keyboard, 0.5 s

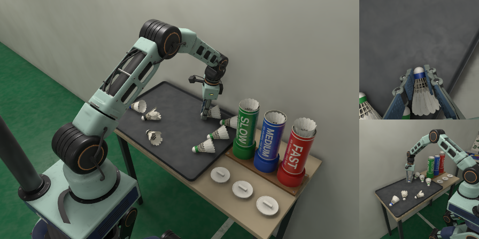R 61 814 969, -17 98 9, 2 -8 100, 25. Camera 845, -4 66 75, 100 6 0

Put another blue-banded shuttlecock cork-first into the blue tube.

> r10 x4
